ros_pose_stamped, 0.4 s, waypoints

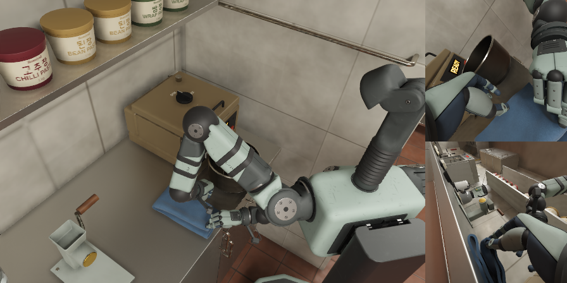R 214 364 41, 18 80 -57, -19 60 78, 0, tips 11 31 106, 14 45 106, 5 37 55, -8 35 49. L 296 361 90, 5 -4 -100, -74 67 -6, 11, tips 12 -23 105, 12 -56 105, 6 -36 63, -8 -34 56. Camera -389 519 1086, 69 -17 -71, -19 -98 5
right_pose: {position: {x: 0.2142, y: 0.3640, z: 0.0409}, orientation: {x: -0.046, y: 0.886, z: 0.445, w: 0.122}}
right_gripper: {position: 0.0000}
right_thumb: {thumb_x: 0.0114, thumb_y: 0.0313, thumb_z: 0.1063}
right_index: {index_x: 0.0137, index_y: 0.0447, index_z: 0.1058}
right_middle: {middle_x: 0.0050, middle_y: 0.0374, middle_z: 0.0548}
right_ring: {ring_x: -0.0084, ring_y: 0.0352, ring_z: 0.0492}
left_pose: {position: {x: 0.2964, y: 0.3609, z: 0.0898}, orientation: {x: -0.408, y: 0.912, z: -0.029, w: 0.013}}
left_gripper: {position: 0.0109}
left_thumb: {thumb_x: 0.0123, thumb_y: -0.0226, thumb_z: 0.1049}
left_index: {index_x: 0.0124, index_y: -0.0560, index_z: 0.1050}
left_middle: {middle_x: 0.0055, middle_y: -0.0361, middle_z: 0.0625}
left_ring: {ring_x: -0.0082, ring_y: -0.0340, ring_z: 0.0556}

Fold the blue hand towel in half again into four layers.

right_gripper: {position: 0.0111}
right_thumb: {thumb_x: 0.0124, thumb_y: 0.0225, thumb_z: 0.1041}
right_index: {index_x: 0.0126, index_y: 0.0554, index_z: 0.1055}
right_middle: {middle_x: 0.0050, middle_y: 0.0364, middle_z: 0.0627}
right_ring: {ring_x: -0.0085, ring_y: 0.0336, ring_z: 0.0551}
left_pose: {position: {x: 0.2962, y: 0.3609, z: 0.0894}, orientation: {x: -0.408, y: 0.912, z: -0.032, w: 0.011}}
left_gripper: {position: 0.0108}
left_thumb: {thumb_x: 0.0121, thumb_y: -0.0227, thumb_z: 0.1049}
left_index: {index_x: 0.0123, index_y: -0.0566, index_z: 0.1049}
left_middle: {middle_x: 0.0055, middle_y: -0.0363, middle_z: 0.0621}
left_ring: {ring_x: -0.0082, ring_y: -0.0341, ring_z: 0.0556}
